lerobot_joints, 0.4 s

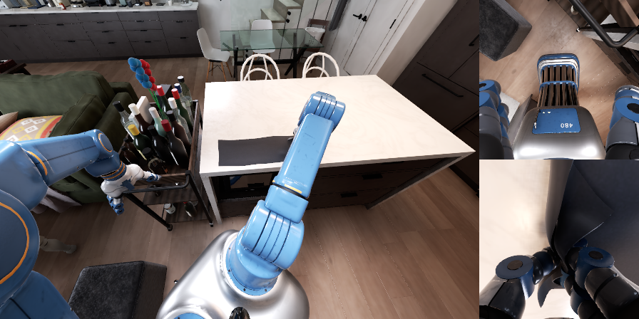R joints 76 44 0 61 -7 56 -117, 162 -746 46, -1 0 -100, 72 69 0, 0, tips 0 -10 115, 16 8 119, -16 8 119. L joints -52 43 -32 97 4 54 113, 447 -26 195, 0 0 -100, 0 -100 0, 115, tips 0 72 116, 15 -71 117, -15 -71 117. Torso joints 267. Camera 28 -58 684, 39 -47 -79, -77 -64 0
{"right_j1.pos": 76.5, "right_j2.pos": 43.8, "right_j3.pos": 0.5, "right_j4.pos": 61.1, "right_j5.pos": -6.7, "right_j6.pos": 56.0, "right_j7.pos": -116.8, "right_grip.pos": 0, "right_thumb_x.pos": 0.0, "right_thumb_y.pos": -10.4, "right_thumb_z.pos": 115.1, "right_index_x.pos": 16.0, "right_index_y.pos": 7.8, "right_index_z.pos": 119.5, "right_middle_x.pos": -15.6, "right_middle_y.pos": 7.7, "right_middle_z.pos": 119.5, "left_j1.pos": -51.8, "left_j2.pos": 42.5, "left_j3.pos": -32.3, "left_j4.pos": 97.1, "left_j5.pos": 3.9, "left_j6.pos": 54.0, "left_j7.pos": 112.6, "left_grip.pos": 100, "left_thumb_x.pos": 0.0, "left_thumb_y.pos": 72.0, "left_thumb_z.pos": 115.6, "left_index_x.pos": 15.2, "left_index_y.pos": -70.6, "left_index_z.pos": 117.3, "left_middle_x.pos": -15.2, "left_middle_y.pos": -70.6, "left_middle_z.pos": 117.3, "t1.pos": 267.0}

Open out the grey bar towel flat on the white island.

{"right_j1.pos": 77.3, "right_j2.pos": 45.3, "right_j3.pos": 0.6, "right_j4.pos": 59.2, "right_j5.pos": -6.6, "right_j6.pos": 56.2, "right_j7.pos": -117.7, "right_grip.pos": 0, "right_thumb_x.pos": 0.0, "right_thumb_y.pos": -2.0, "right_thumb_z.pos": 109.7, "right_index_x.pos": 15.3, "right_index_y.pos": 0.3, "right_index_z.pos": 115.7, "right_middle_x.pos": -15.1, "right_middle_y.pos": 0.4, "right_middle_z.pos": 115.8, "left_j1.pos": -51.8, "left_j2.pos": 42.6, "left_j3.pos": -32.3, "left_j4.pos": 97.0, "left_j5.pos": 3.9, "left_j6.pos": 54.1, "left_j7.pos": 112.6, "left_grip.pos": 100, "left_thumb_x.pos": 0.0, "left_thumb_y.pos": 72.0, "left_thumb_z.pos": 115.6, "left_index_x.pos": 15.2, "left_index_y.pos": -70.6, "left_index_z.pos": 117.3, "left_middle_x.pos": -15.2, "left_middle_y.pos": -70.6, "left_middle_z.pos": 117.3, "t1.pos": 267.0}
